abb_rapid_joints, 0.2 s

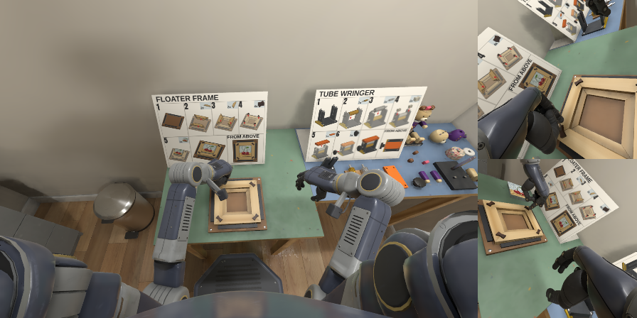R joints 23 -7 9 120 34 -96 -57, 345 -245 117, -1 0 -100, 82 58 0, 38, tips 15 20 124, 24 73 125, 7 73 125, -10 40 66, -21 39 59. L joints 90 -9 -100 101 11 -71 -34, 422 37 62, 0 0 -100, -75 67 0, 0, tips 21 -45 80, 17 -48 124, 6 -43 74, -10 -40 66, -22 -39 60. Torso joints 662. Base. Camera 102 -3 710, 54 -3 -84, -5 -100 0
T_ROB_R: MoveAbsJ [22.7,-6.7,8.6,120.3,34.5,-95.7,-57.1], vmax, fine, tool0;
T_ROB_R: g_MoveTo 38.1;
T_ROB_R: Set_thumb [15.0,20.2,124.4];
T_ROB_R: Set_index [23.9,73.2,125.4];
T_ROB_R: Set_middle [6.5,73.4,125.3];
T_ROB_R: Set_ring [-9.6,40.1,65.9];
T_ROB_R: Set_little [-21.2,38.8,59.4];
T_ROB_L: MoveAbsJ [89.8,-9.5,-100.4,100.9,10.7,-71.3,-34.2], vmax, fine, tool0;
T_ROB_L: g_MoveTo 0.0;
T_ROB_L: Set_thumb [20.7,-44.5,80.1];
T_ROB_L: Set_index [17.2,-47.7,124.5];
T_ROB_L: Set_middle [5.8,-43.1,74.5];
T_ROB_L: Set_ring [-10.1,-40.5,65.8];
T_ROB_L: Set_little [-22.0,-38.7,59.5];
Set_torso [662.0];
Set_base [0.0,0.0,0.0];

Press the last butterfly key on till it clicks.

T_ROB_R: MoveAbsJ [22.7,-6.7,8.6,120.2,34.4,-95.6,-57.2], vmax, fine, tool0;
T_ROB_R: Set_thumb [14.9,20.3,124.4];
T_ROB_R: Set_index [23.9,73.4,125.4];
T_ROB_R: Set_middle [6.5,74.2,125.3];
T_ROB_R: Set_ring [-9.7,40.1,65.9];
T_ROB_R: Set_little [-21.1,38.8,59.5];
T_ROB_L: MoveAbsJ [88.7,-5.6,-97.7,100.7,15.0,-70.7,-35.5], vmax, fine, tool0;
T_ROB_L: Set_thumb [20.7,-44.6,80.2];
T_ROB_L: Set_index [16.8,-47.4,124.2];
T_ROB_L: Set_middle [5.9,-43.6,74.9];
T_ROB_L: Set_ring [-10.1,-40.5,65.7];
Set_base [-0.2,0.1,0.0];
